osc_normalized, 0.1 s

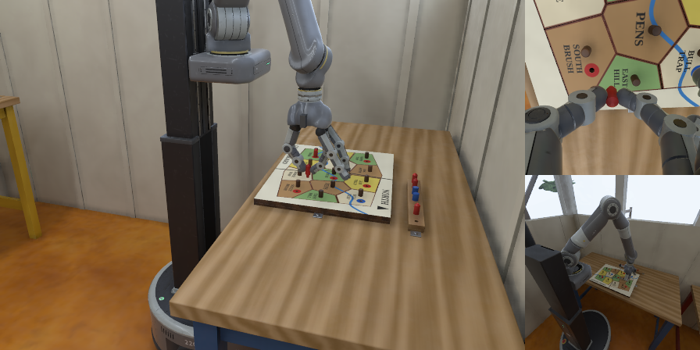R 400 -317 101, 4 -1 -100, 100 -6 4, 8, tips 0 -18 175, 30 94 176, 0 14 177, -30 103 173. Base. Camera 586 -1352 517, -27 88 -39, 96 29 1

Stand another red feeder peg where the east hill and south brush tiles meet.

[-0.049, 0.011, -0.019, 0.000, 0.000, 0.000, 1.00, 0.000, 0.000, 0.000, 0.000, 0.000, 0.000, 0.000, 0.000, 0.000, 0.000, 0.000, 0.000, 0.000, 0.000, 0.000]
